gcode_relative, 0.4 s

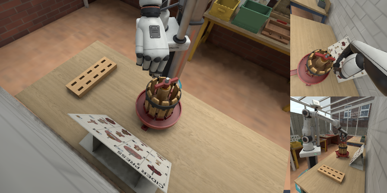R 231 548 328, 2 0 -100, 2 100 0, 11, tips 21 43 176, 22 86 178, 10 64 89, -15 61 80, -31 59 72. Base. Camera 383 941 783, -18 -51 -84, -98 20 8

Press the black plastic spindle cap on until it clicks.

G91 G1 X-51.3 Y25.9 Z15.0 A0.2 B1.1 C0.5 S0.0
